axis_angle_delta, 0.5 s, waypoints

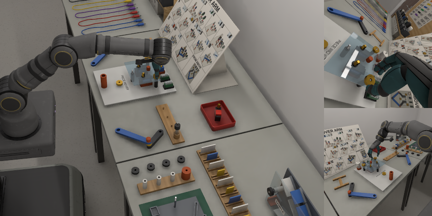R 574 66 79, 1 0 -100, 15 99 0, 36, tips 13 15 104, 18 64 106, 4 64 105. Camera 353 -1159 1134, 14 69 -71, 99 -16 4

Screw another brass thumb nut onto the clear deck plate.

position: 0.0 0.0 -1.4; rotation: 0.08 0.12 0.99 2.9; gripper: 3.6; thumb: 0.0 0.0 0.0; index: 0.0 0.0 0.0; middle: 0.0 0.0 0.0
